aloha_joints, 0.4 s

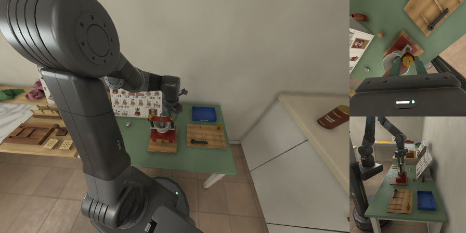R joints 78 30 96 0 55 -150, 89 -440 244, 0 0 -100, -96 30 0, 37. Torso joints 489. Base. Head -61 50. Camera -133 -69 776, 31 -56 -77, -88 -48 0
[1.355, 0.522, 1.667, 0.000, 0.956, -2.626, 0.34, 0.489, 0.000, 0.000, 0.000, -1.066, 0.880]

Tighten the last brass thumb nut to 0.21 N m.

[1.358, 0.521, 1.668, 0.002, 0.952, -2.935, 0.00, 0.489, 0.000, 0.000, 0.000, -1.066, 0.880]
